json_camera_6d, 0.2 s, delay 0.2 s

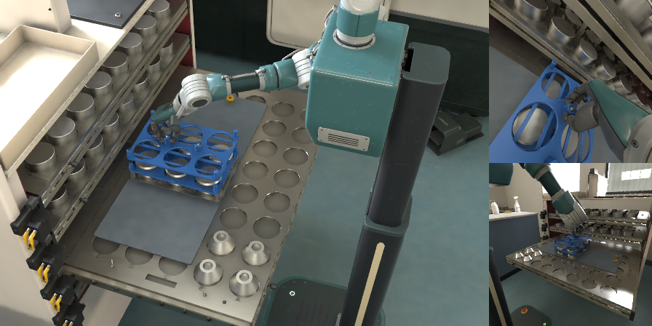R -221 -70 1785, 4 69 72, -93 -24 28, 14, tips 15 34 123, 22 63 125, 5 63 124, -10 43 56, -22 41 51. Base. Camera 1394, 1 -68 -73
{"arm": {"position": [-0.221, -0.070, 1.785], "rotation": [-0.368, 0.681, -0.633, -0.929, -0.238, 0.284], "gripper": 0.014, "thumb": [0.015, 0.034, 0.123], "index": [0.022, 0.063, 0.125], "middle": [0.005, 0.063, 0.124], "ring": [-0.010, 0.043, 0.056], "little": [-0.022, 0.041, 0.051]}, "base": [0.000, 0.000, 0.000]}

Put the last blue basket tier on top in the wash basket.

{"arm": {"position": [-0.220, -0.056, 1.800], "rotation": [-0.369, 0.680, -0.633, -0.928, -0.236, 0.288], "gripper": 0.000, "thumb": [0.015, 0.046, 0.119], "index": [0.022, 0.057, 0.123], "middle": [0.005, 0.056, 0.122], "ring": [-0.011, 0.043, 0.056], "little": [-0.021, 0.041, 0.051]}, "base": [0.000, 0.000, 0.000]}
